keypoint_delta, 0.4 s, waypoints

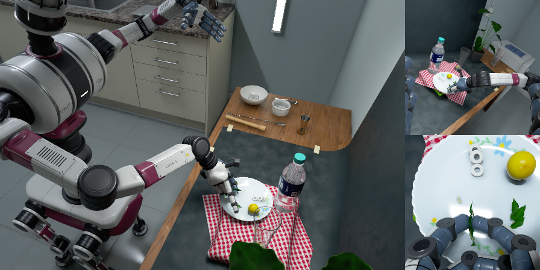R 122 837 644, 59 80 -12, -15 -4 -99, 0, tips 0 -11 146, 23 104 128, 0 5 144, -23 -22 97. L 6 416 1034, 29 19 -94, -89 -31 -33, 126, tips 0 76 145, 23 -74 147, 0 -74 147, -23 -74 147. Camera 900, 1 67 75, 100 -1 0

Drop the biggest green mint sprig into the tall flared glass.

R498468489504497499504497499t500507497i500502498m500492497r500500500 L500500500
